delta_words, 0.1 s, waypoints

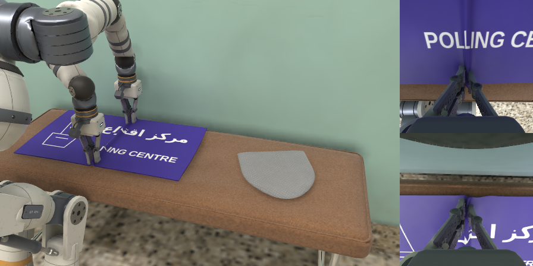R -256 644 1219, -1 100 1, 96 1 -28, 4. L -329 644 964, 0 100 0, 96 0 -28, 4. Camera 664, 0 50 86, 100 1 0

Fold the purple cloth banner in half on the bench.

R right 1 down 2 near 1 cw 1 close 2 L down 1 tipaway 0 close 2
